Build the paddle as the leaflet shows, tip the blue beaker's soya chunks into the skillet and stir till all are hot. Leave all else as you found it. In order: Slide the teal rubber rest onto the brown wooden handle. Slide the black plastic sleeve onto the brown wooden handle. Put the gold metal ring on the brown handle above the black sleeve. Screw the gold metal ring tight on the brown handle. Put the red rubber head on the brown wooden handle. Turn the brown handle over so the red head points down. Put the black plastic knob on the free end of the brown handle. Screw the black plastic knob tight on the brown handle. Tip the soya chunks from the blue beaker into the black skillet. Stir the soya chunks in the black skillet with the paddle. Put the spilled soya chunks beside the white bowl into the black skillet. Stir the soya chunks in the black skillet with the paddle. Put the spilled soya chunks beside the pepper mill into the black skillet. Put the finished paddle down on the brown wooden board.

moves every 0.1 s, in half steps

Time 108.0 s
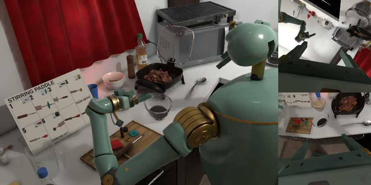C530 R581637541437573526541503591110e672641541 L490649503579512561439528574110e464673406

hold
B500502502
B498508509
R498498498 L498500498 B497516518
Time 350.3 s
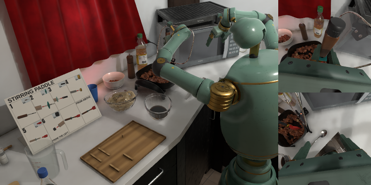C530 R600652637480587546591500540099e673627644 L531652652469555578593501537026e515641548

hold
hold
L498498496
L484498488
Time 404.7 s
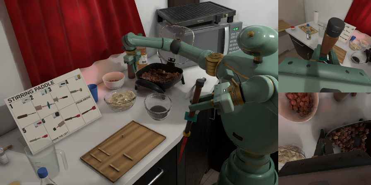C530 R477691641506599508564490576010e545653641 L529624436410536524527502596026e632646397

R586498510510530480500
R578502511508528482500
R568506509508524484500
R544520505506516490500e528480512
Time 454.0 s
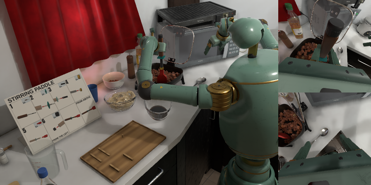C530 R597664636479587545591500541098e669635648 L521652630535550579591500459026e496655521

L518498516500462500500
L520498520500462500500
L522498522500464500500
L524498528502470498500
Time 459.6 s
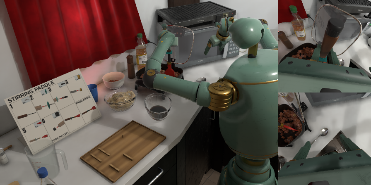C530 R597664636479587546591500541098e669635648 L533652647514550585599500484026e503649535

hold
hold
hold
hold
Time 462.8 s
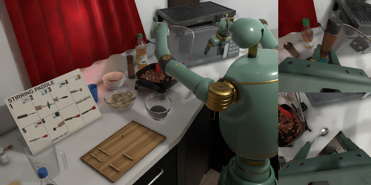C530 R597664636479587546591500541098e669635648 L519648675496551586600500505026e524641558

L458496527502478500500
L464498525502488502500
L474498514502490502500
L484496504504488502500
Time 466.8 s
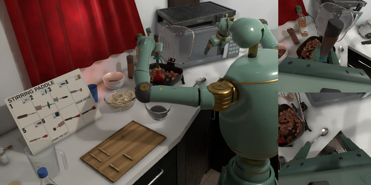C530 R597664636479587545591500541098e669635648 L515648620527549583595501469026e493651509

L520500496498466500500
L518500496498464500500
L516500496498464498500
L514500498498464498500
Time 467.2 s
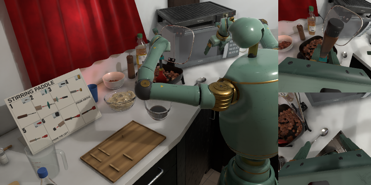C530 R597664636479587546591500541098e669635648 L518648619504549587600500495026e494646507

L514500500498464498500e508462518
L514500502498464498500
L516500502498464498500
L514500502500462498500
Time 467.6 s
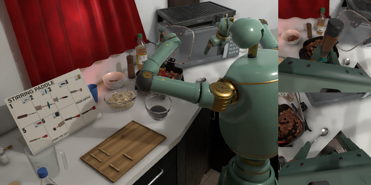C530 R597664636479587546591500541098e669635648 L521648620481550584597500522026e496639512

L514500502500462500500
L516500504500464498500
L518500506500464498500
L520500508498464498500
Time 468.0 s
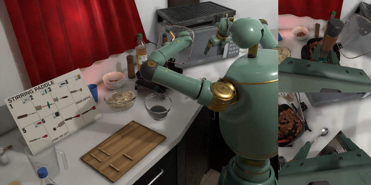C530 R597664636479587546591500541098e669635648 L524648621458549576588500548026e500631522

L524498516498472498500
L528498526500482498500
L519500538
L507500546500500500500
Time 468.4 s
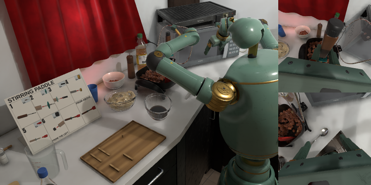C530 R597664636479587546591500541098e669635648 L528648627450550571582500558026e508625533

L497500550500504500500
L497498548
L499496530
L500498510500502500500
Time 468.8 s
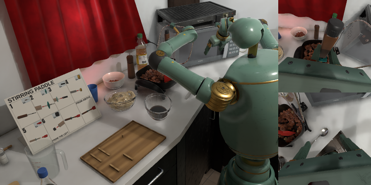C530 R597664636479587546591500541098e669635648 L528648636451550571582500557026e511627539

hold
hold
hold
hold
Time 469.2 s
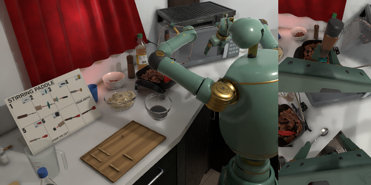C530 R597664636479587545591500541098e669635648 L528648636451550571583500556026e511628539

L502496498
hold
hold
hold
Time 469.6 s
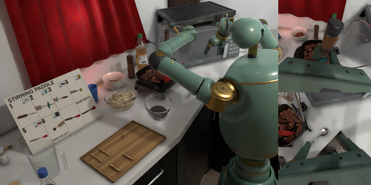C530 R597664636479587545591500541098e669635648 L528648636451550571583500556026e511628539

L502482498
L502466498
L502452498
L500442498
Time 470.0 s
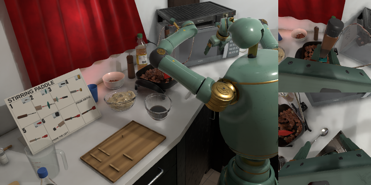C530 R597664636479587546591500541098e669635648 L528640636451550571583500556026e512625539

L500432492500500498500
L496430480500498496500
L485454448500490486500
L474486414498482476500
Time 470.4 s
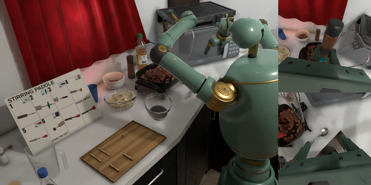C530 R597664636479587545591500541098e669635648 L526629628452555569580494560026e513619534

L468508397498480472500
L466520391495478470500
L466528389495476468500
L468530391495476468500
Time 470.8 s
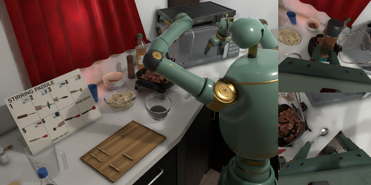C530 R597664636479587545591500541098e669635648 L519633608455565561568481571026e505617516

L470536391493478468500
L470542393493478470500
L472548394494478472500
L474554398494480472500
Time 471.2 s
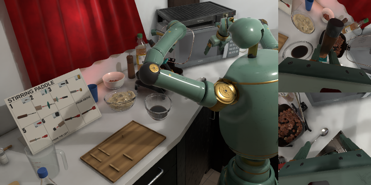C530 R597664636479587545591500541098e669635648 L512643582463577551549470582026e500622496

L474556398494480472500
L474556398494478472500
L474556398494480474500
L476556400494480474500
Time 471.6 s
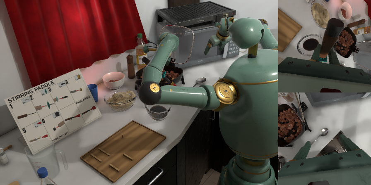C530 R597664636479587545591500541098e669635648 L506655561472586543530465589026e499632476

L474556400494480472500
L472556400494480472500
L468554401496478474500
L466552401496478476500
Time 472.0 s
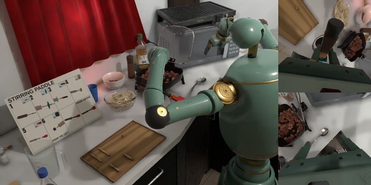C530 R597664636479587545591500541098e669635648 L500665543482591538512464592026e504647457

L460550403494478476500
L456548405494478478500
L454546405494476478500
L454546405494476478500e541544461
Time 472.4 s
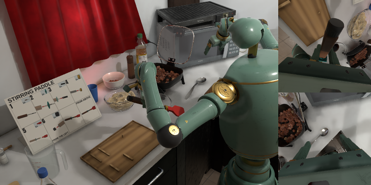C530 R597664636479587545591500541098e669635648 L489676520493595532488468594026e513659444

L454546405496476478500e537540469
L454546409496476478500e535530471
L454548413496476476500e528520480
L455550417496474474500
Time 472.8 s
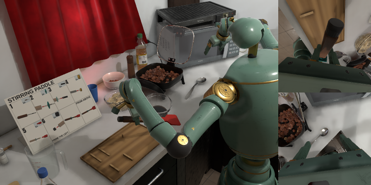C530 R597664636479587545591500541098e669635648 L480685503503596529469473591026e520666438

L459550427494472472500
L465548437494470472500
L467544447496470474500e496494502
L469544453496472474500e488496508
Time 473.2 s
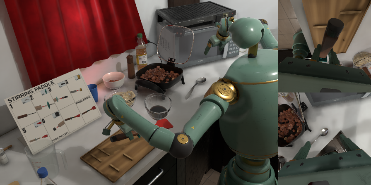C530 R597664636479587546591500541098e669635648 L471696488518594529444486582026e521665436

L469544455496472472500e484494512
L471542459496474474500
L475534464498478478500
L482526472498482484500
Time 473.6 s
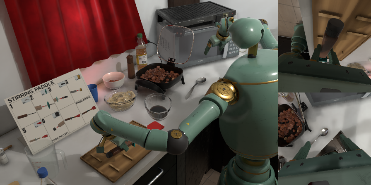C530 R597664636479587546591500541098e669635648 L465705480530590531429500570026e518663439

L492514484498488492500
L498504494
hold
hold
L502498500500500498500
